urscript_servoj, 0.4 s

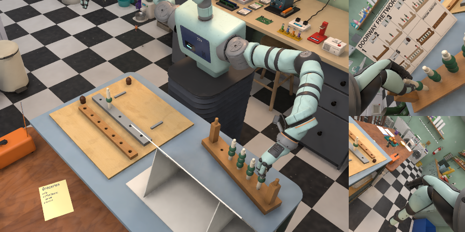R joints 54 139 -19 113 148 -74 40, 411 -375 293, 0 0 -100, 100 0 0, 81, tips 13 -10 103, 18 89 104, 3 90 105. L joints 76 118 -77 75 150 -61 -18, 447 647 123, 0 1 -100, -100 5 1, 11, tips 13 -26 105, 18 -50 106, 3 -50 105. Torso joints 159. Base. Camera 1132 942 993, -50 -53 -69, -75 66 4
servoj([0.9410, 2.4250, -0.3308, 1.9782, 2.5815, -1.2891, 0.7033]) # right
rq_move(0) # right
set_thumb([0.013, -0.010, 0.103]) # right
set_index([0.018, 0.089, 0.104]) # right
set_middle([0.003, 0.090, 0.105]) # right
servoj([1.3296, 2.0618, -1.3520, 1.3112, 2.6260, -1.0719, -0.3211]) # left
rq_move(220) # left
set_thumb([0.013, -0.026, 0.105]) # left
set_index([0.018, -0.050, 0.106]) # left
set_middle([0.003, -0.050, 0.105]) # left
set_torso([0.159])
set_base([0.000, 0.000, 0.0000])

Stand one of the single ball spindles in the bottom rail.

servoj([1.3257, 2.0636, -1.3596, 1.3189, 2.6279, -1.0574, -0.3290]) # left
rq_move(227) # left
set_thumb([0.013, -0.028, 0.105]) # left
set_index([0.018, -0.049, 0.105]) # left
set_base([0.000, 0.000, 0.0002])
